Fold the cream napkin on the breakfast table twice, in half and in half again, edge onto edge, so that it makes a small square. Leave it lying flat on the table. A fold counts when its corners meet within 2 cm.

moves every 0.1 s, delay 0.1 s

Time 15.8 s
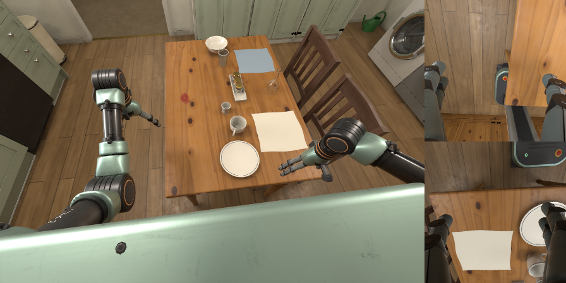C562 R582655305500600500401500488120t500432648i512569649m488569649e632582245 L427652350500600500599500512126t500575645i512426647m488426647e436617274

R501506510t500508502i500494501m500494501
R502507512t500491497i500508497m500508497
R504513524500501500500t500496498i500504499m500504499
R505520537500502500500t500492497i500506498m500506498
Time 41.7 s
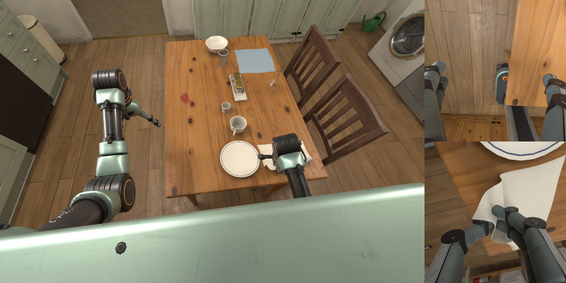C562 R572682317523597513502486599000t500494647i512503647m488507648e572627231 L427652350500600500599500512126t500575645i512426647m488426647e436617274

R502517469518500502500
R502518473518500502500
R501512484512500501500
R500504494
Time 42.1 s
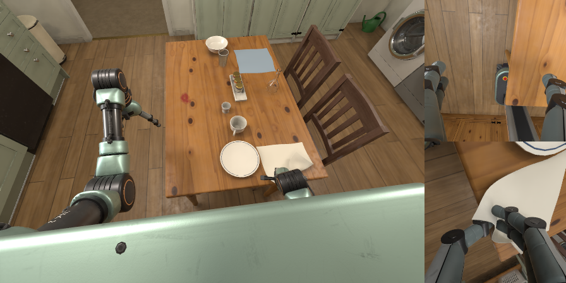C562 R573688305520591536504462593000t500494647i512503647m488507648e574618207 L427652350500600500599500512126t500575645i512426647m488426647e436617274

R500500500
hold
hold
hold
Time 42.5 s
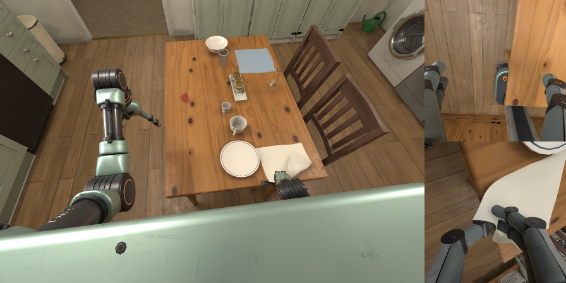C562 R573690303520589540504459591000t500494647i512503647m488507648e574616204 L427652350500600500599500512126t500575645i512426647m488426647e436617274

hold
hold
R500499499
hold
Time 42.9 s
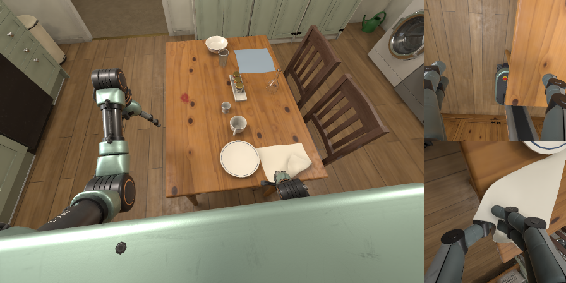C562 R573690303520589540504459591000t500494647i512503647m488507648e574616204 L427652350500600500599500512126t500575645i512426647m488426647e436617274

hold
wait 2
R501505492503500500500
R502512486505500501500
R503515484506500501500
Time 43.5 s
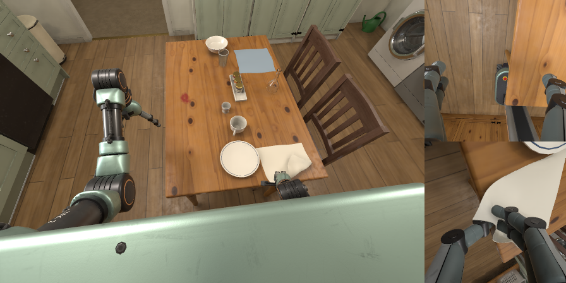C562 R573691302520589541504457590000t500494647i512503647m488507648e574615203 L427652350500600500599500512126t500575645i512426647m488426647e436617274

R503515487505500501500
R502515490505500500500
R501514493504500500500
R501509495
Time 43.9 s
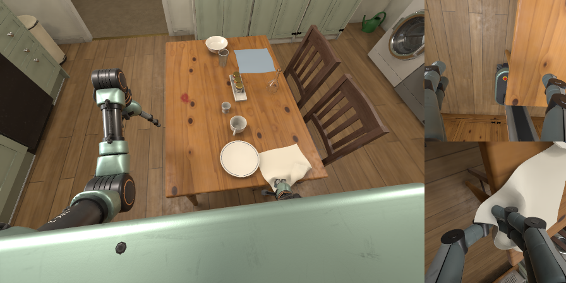C562 R574697297519586548505451587000t500493647i512503647m488507648e574612199 L427652350500600500599500512126t500575645i512426647m488426647e436617275

hold
hold
hold
hold
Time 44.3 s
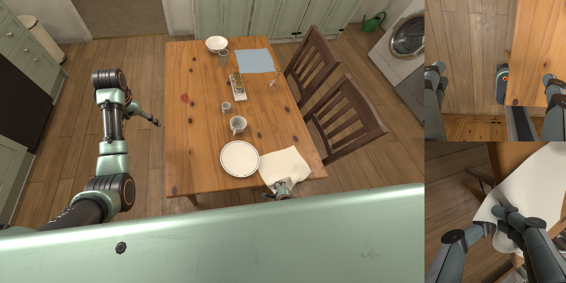C562 R575700296519585549505449586000t500494646i512503647m488507648e574612198 L427652350500600500599500512126t500575645i512426647m488426647e436617274

hold
R500499500
hold
R500499500
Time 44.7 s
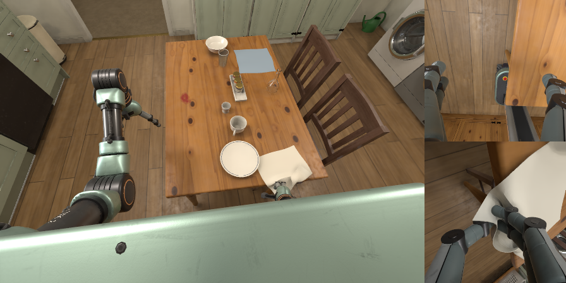C562 R575699296519585549505449586000t500494646i512503647m488507648e574612198 L427652350500600500599500512126t500575645i512426647m488426647e436617274

hold
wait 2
R499492502499500500500
R499486505498500500500
R499485509496500500500
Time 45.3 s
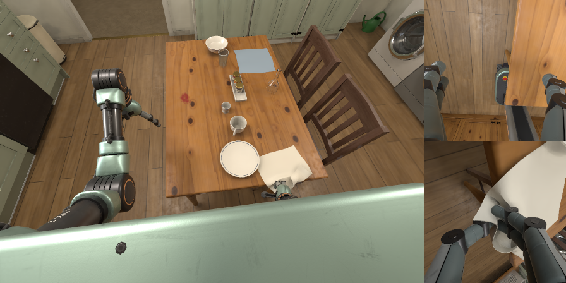C562 R574697297519585548505450587000t500494646i512503647m488507648e574612198 L427652350500600500599500512126t500575645i512426647m488426647e436617274

R499488514494500499500
R499491519493500499500
R500495521493500499500
R500497523494500499500
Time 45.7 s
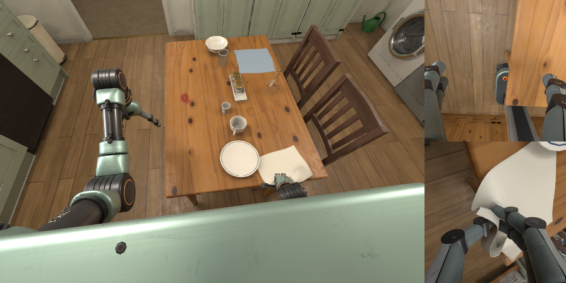C562 R574693304520589541504458591000t500494646i512503647m488507648e575616204 L427652350500600500599500512126t500575645i512426647m488426647e436617274

R500499521494500500500
R501499513496500500500
hold
hold
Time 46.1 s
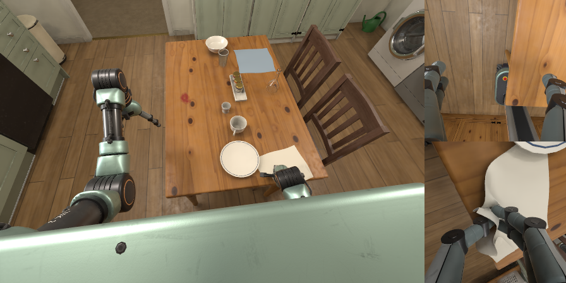C562 R574693310521592534504464593000t500494646i512503647m488507648e575621213 L427652350500600500599500512126t500575645i512426647m488426647e436617274

hold
hold
hold
hold
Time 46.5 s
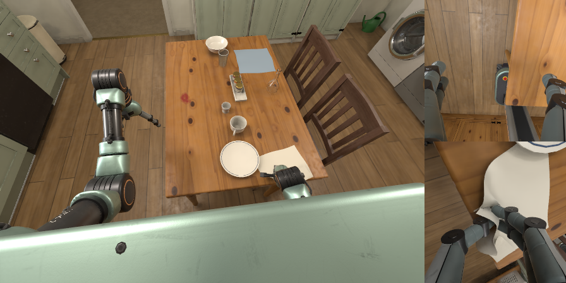C562 R574693311521592534504464593000t500494646i512503647m488507648e575621214 L427652350500600500599500512126t500575645i512426647m488426647e436617274

R499500499
hold
R500500499
hold
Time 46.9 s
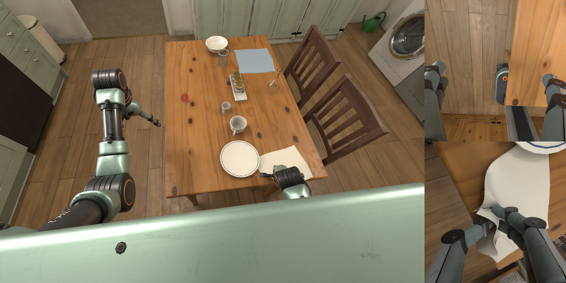C562 R574693311521592534504464593000t500494646i512503647m488507648e575621214 L427652350500600500599500512126t500575645i512426647m488426647e436617274

hold
R500497504t500509495i500493497m500491496
R500494508t500505497i500497498m500494497
R499488508t500493499i500509500m500506499
R497483504t500498500i500505500m500501499
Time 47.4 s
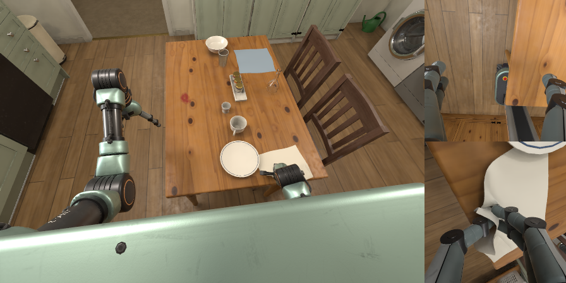C562 R574692313521592534504464593000t500493646i512503647m488507648e575622215 L427652350500600500599500512126t500575645i512426647m488426647e436617274

R495478499t500489500i500513500m500510500
R494475495t500496500i500505500m500503500
R496477496499497500500t500490500i500511500m500510500
R499484499498493499500t500497500i500503500m500503500
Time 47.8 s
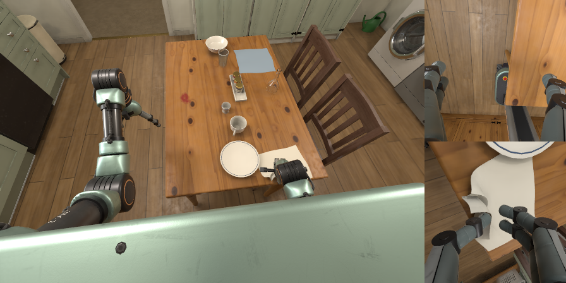C562 R572682312520592534504464593010t500485646i512513647m488513647e574621214 L427652350500600500599500512126t500575645i512426647m488426647e436617274

R503491502497487498500t500490500i500510500m500511500
R505496504497484498500t500497500i500503500m500503500
R506498505496482498500t500490500i500510500m500510500
R506498505496482498500t500497500i500503500m500503500
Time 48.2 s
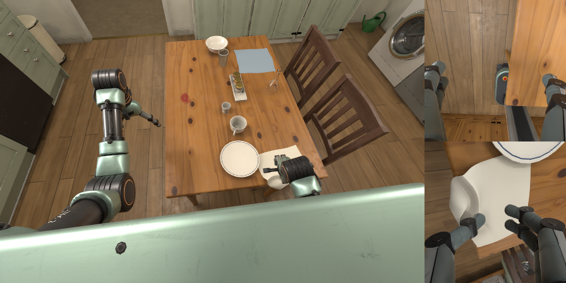C562 R573679314516593534485468594026t500478646i512521647m488521647e580621216 L427652350500600500599500512126t500575645i512426647m488426647e436617274

R506498504496482499500t500490500i500510500m500510500
R506498504496482499500t500498500i500503500m500503500
R506499505496482498500t500491500i500510500m500510500
R506499505496482498500t500498500i500503500m500503500
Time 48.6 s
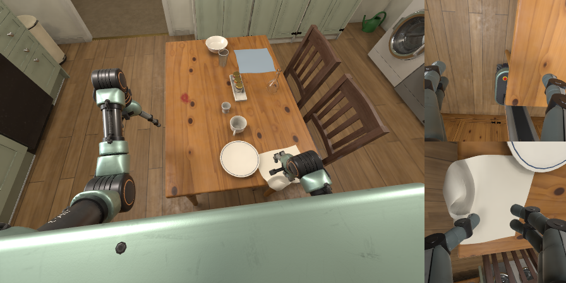C562 R576679316509594532459475588041t500470646i512529647m488528647e591618220 L427652350500600500599500512126t500575645i512426647m488426647e436617274

R506499506496482498500t500490500i500510500m500510500
R505498506496482498500t500497500i500503500m500503500
R505499505496482498500t500490499i500510499m500510499
R505499506496482498500t500497499i500503499m500503499
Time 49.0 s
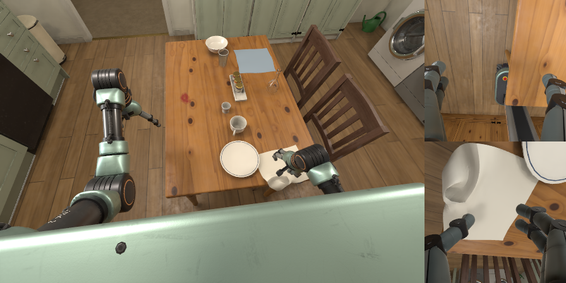C562 R578679318505596528437481575056t500463646i512536647m488536647e598616226 L427652350500600500599500512126t500575645i512426647m488426647e436617274

R505499507496482498500t500490500i500510500m500510500
R504499507496482499500t500497500i500504500m500504500
R503500507496482499500t500489500i500511500m500511500
R503501507496482498500t500496500i500504500m500504500
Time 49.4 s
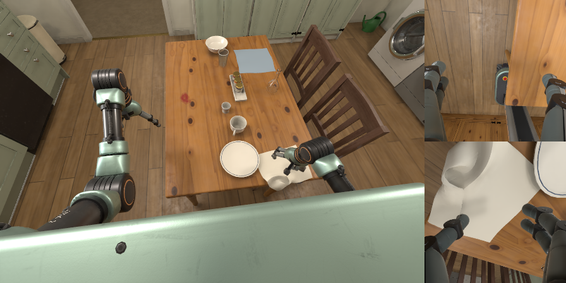C562 R580679321500597522419487557072t500455646i512544647m488544647e602615232 L427652350500600500599500512126t500575645i512426647m488426647e436617274

R503503507497482498500t500489500i500510500m500511500
R503504507497481498500t500497500i500503500m500504500
R502506507496482498500t500490500i500510500m500510500
R502506508496482498500t500498500i500503500m500502500
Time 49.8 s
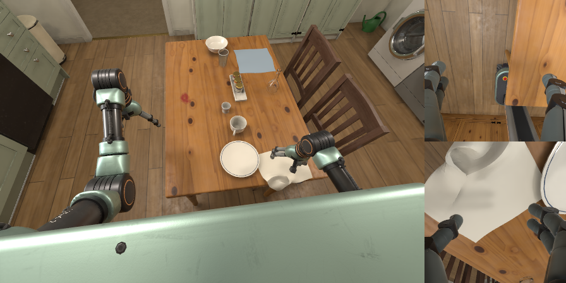C562 R581681325497599517406492533089t500446646i512552647m488553647e602616237 L427652350500600500599500512126t500575645i512426647m488426647e436617274

R501507508496482498500t500493500i500508500m500507500
R501508508496482498500t500498500i500502500m500502500
R501509507496482498500t500494500i500506500m500506500
R501510507496482498500t500497499i500503499m500503499
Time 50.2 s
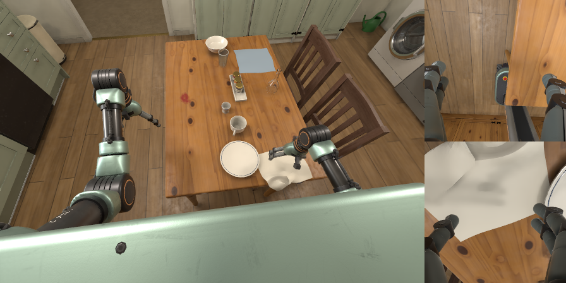C562 R582685328496599510400496508102t500440646i512559647m488559647e598619243 L427652350500600500599500512126t500575645i512426647m488426647e436617274

R501511507496482498500t500495499i500505499m500505499
R501511508496482497500t500497500
R501511508497482497500t500497500i500503500m500504500
R500511508497483498500t500498500
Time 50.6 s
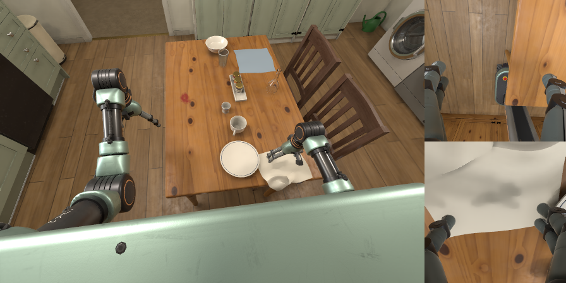C562 R583690332498600503402498481112t500435645i512564646m488564646e593622250 L427652350500600500599500512126t500575645i512426647m488426647e436617274

R500506505498490499500
hold
hold
R500499498
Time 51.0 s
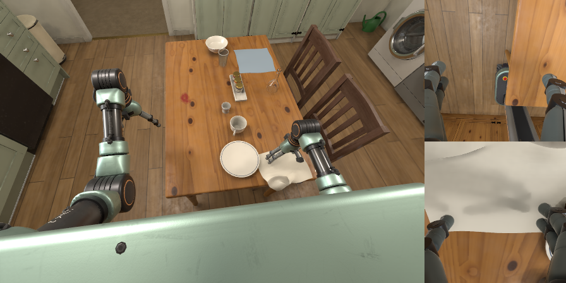C562 R583692334499600500405499469115t500433645i512565646m488566647e589623254 L427652349500600500599500512126t500575645i512426647m488426647e436617274

hold
hold
R500502499
R500508499
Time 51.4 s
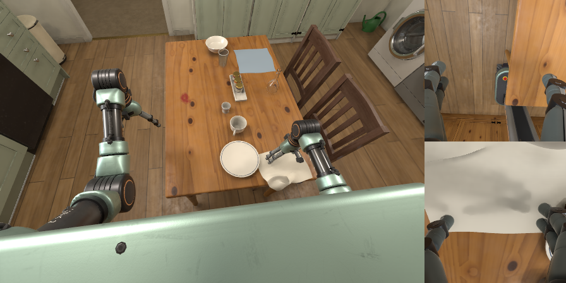C562 R583692333499600500405499469115t500433645i512565646m488566647e589623254 L427652349500600500599500512126t500575645i512426647m488426647e436617274

R499511499
R499511499
R500508500
R500505500
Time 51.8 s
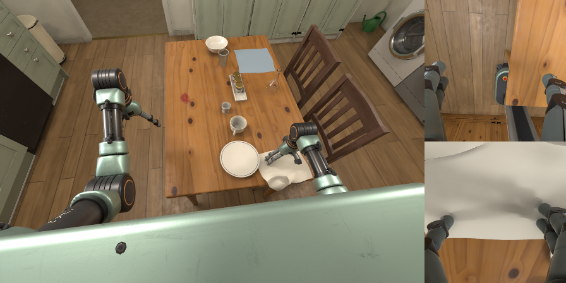C562 R583697333499600500405499469115t500433645i512565646m488566647e588624255 L427652349500600500599500512126t500575645i512426647m488426647e436617274

R499502499
R499502499
R505502499
R514502500500502501500
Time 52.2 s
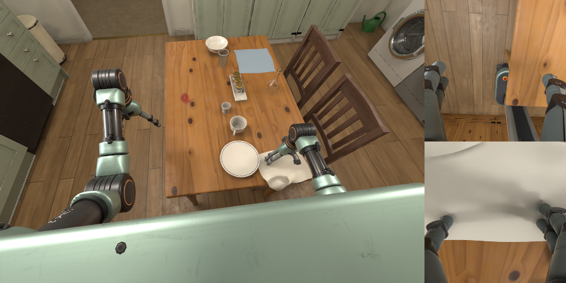C562 R583698334499600501405500469116t500433645i512565646m488566647e587624256 L427652350500600500599500512126t500575645i512426647m488426647e436617274

R522502499500504500500t500501501
R525502497499505500500m500499500
R525502494499504501500
R524503491499504501500
